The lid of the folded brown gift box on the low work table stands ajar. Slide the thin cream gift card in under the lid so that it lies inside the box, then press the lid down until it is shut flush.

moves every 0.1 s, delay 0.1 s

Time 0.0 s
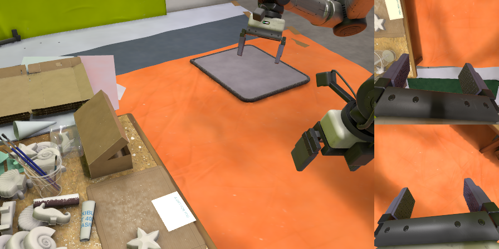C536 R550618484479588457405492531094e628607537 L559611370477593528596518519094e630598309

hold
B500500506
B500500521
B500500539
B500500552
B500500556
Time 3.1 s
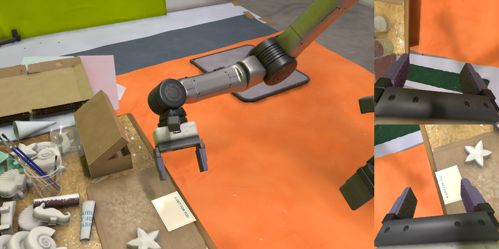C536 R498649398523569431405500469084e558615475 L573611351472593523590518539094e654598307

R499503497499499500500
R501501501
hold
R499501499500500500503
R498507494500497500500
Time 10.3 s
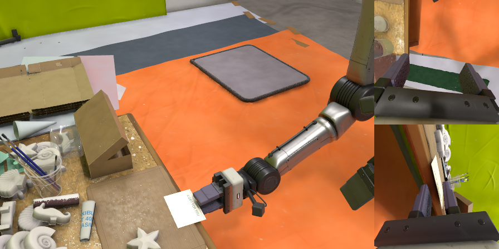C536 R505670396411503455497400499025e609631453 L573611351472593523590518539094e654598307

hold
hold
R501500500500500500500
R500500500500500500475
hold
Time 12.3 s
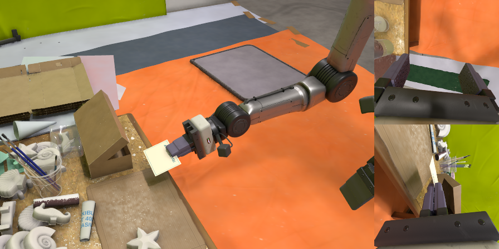C536 R487651427415529456473404489000e598629486 L573611351472593523590518539094e654598307

R476488544504500491500e471481545
R477490543503500492500e470477544
R477490543503500492500e470473543
R479491540503499492500e472473538
R483493533503500493500e478476530
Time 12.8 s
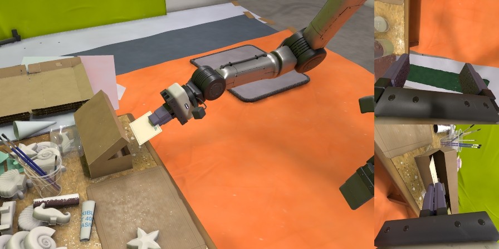C536 R475645451421545459458411483000e583616509 L573611351472593523590518539094e654598307

R489495522502500496500e485483519
R495498510501500498500
hold
hold
hold
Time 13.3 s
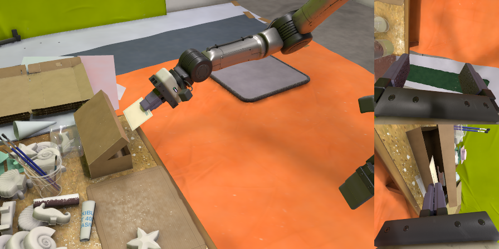C536 R471643459424550460454414481000e579612514 L573611351472593523590518539094e654598307

R490505496500499500500
R480511491
R474514488500499500500
R473516487
R474516488
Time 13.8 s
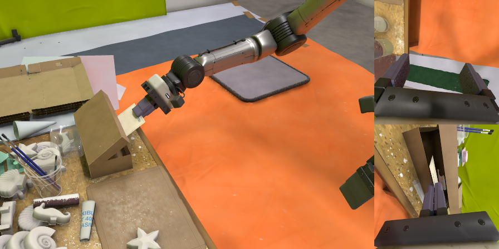C536 R462648455424550458454413480000e569611508 L573611351472593523590518539094e654598307

R475517489
R475517489
R475516489
R478513490
R484509493500500500514
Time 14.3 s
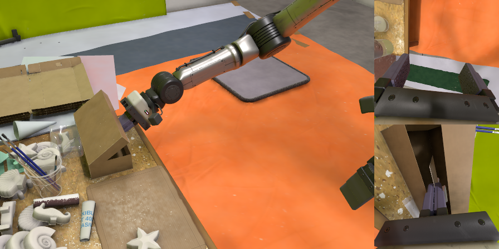C536 R450656449424550458454413480000e557608499 L573611351472593523590518539094e654598307

R492505498500500500508
hold
R501501501
hold
hold
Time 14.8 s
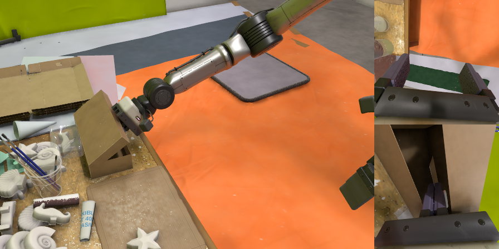C536 R446659448424550458454413480000e551605495 L573611351472593523590518539094e654598307

hold
hold
R502500501
R506496502
R510492503
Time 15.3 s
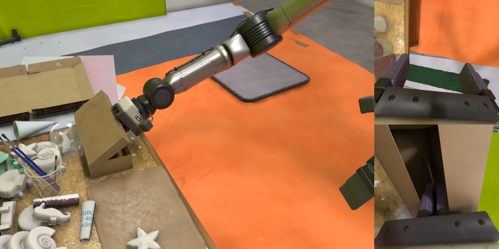C536 R446658447424550458454413480006e551605495 L573611351472593523590518539094e654598307

R514490506
R517488508
R521486510
R524485511
R521487509e519502520
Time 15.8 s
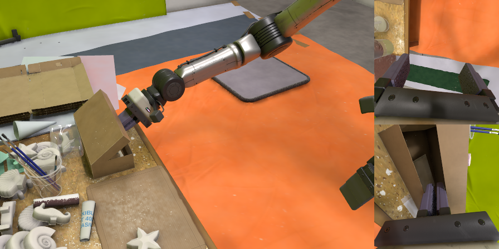C536 R454653451424550458454414480006e561609502 L573611351472593523590518539094e654598307

R515491506e512499515
R506495503e506499507
R501498500e502500502
hold
hold
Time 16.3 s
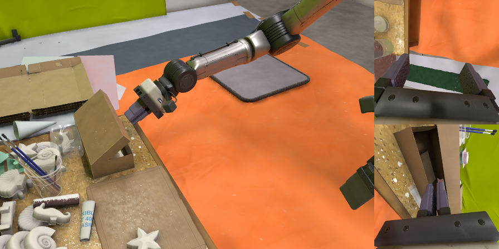C536 R460648454424550458454413480006e568610508 L573611351472593523590518539094e654598307

R494490498502499498494
R488479496504498496500
R480470494505498495500
R476470491505498494500
R471484488505498493500
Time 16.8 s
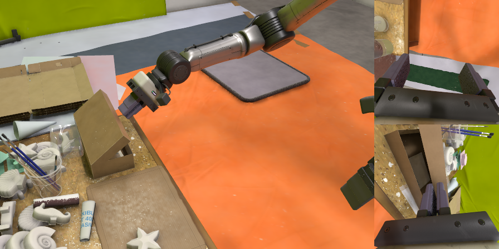C536 R455639452428556460450417474000e558604507 L573611351472593523590518539094e654598307

R471502487505498494500
R485516492504498496500
R501523499
R510526505
R511525507
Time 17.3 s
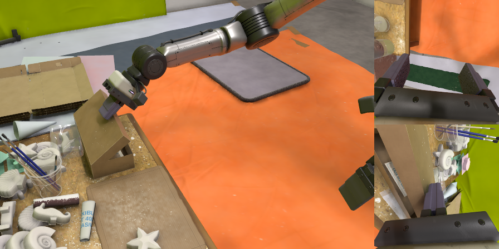C536 R446643448434564461444423468000e551602500 L573611351472593523590518539094e654598307

R508523504
R505520502
R502514500
R501508500
R501504500
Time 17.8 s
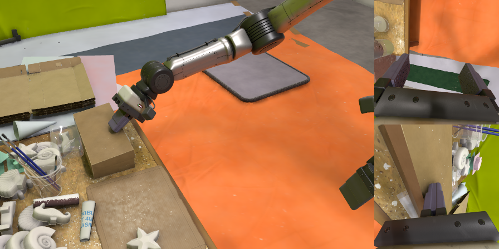C536 R450654449434564461445423468000e553605499 L573611351472593523590518539094e654598307

R500503501
R500502500
R500501499
R500501499
R500502500
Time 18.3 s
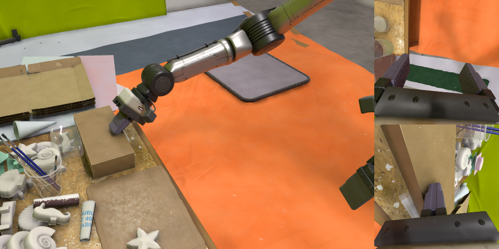C536 R450655450434564461445423468000e553605498 L573611351472593523590518539094e654598307

hold
R500501501
R500502501
hold
R501503500
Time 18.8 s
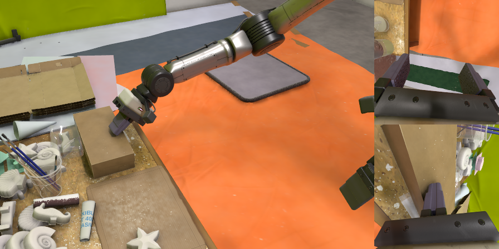C536 R450655450434564461445423468000e553605498 L573611351472593523590518539094e654598307

R501504500
hold
R501504500
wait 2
R501495500
R502487501500500499540
R505479502500500500540
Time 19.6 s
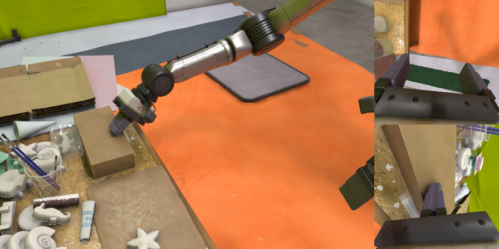C536 R450653450434564461444423468000e554605499 L573611351472593523590518539094e654598307

R510476505500500500540
R518476509500500500540e513495527
R526478512500500500540e518494532
R531481514500500500540
R532484514500500500538
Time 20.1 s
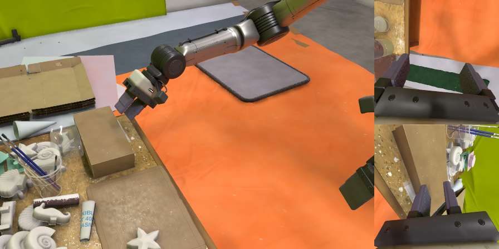C536 R459642454434564462445423468032e559603510 L573611351472593523590518539094e654598307

R526488511
R518491508
R508495504
R502498501
hold
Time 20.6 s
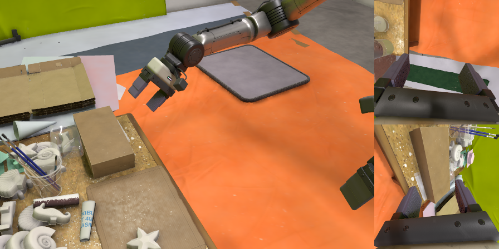C536 R469637458434564462444423468066e568602521 L573611351472593523590518539094e654598307

hold
hold
hold
hold
hold
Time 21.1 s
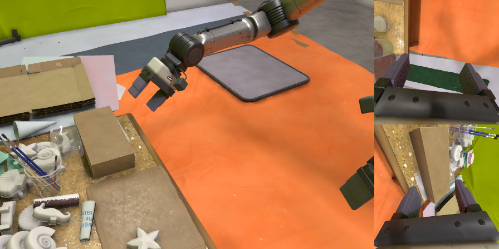C536 R469637458434564462444423468066e568602521 L573611351472593523590518539094e654598307

hold
hold
hold
hold
hold
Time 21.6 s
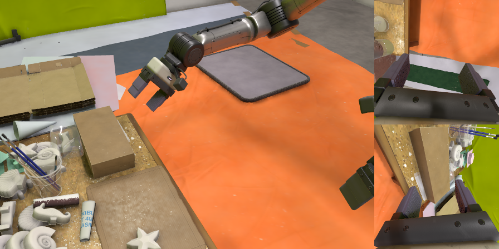C536 R469637458434564462444423468066e568602521 L573611351472593523590518539094e654598307

done
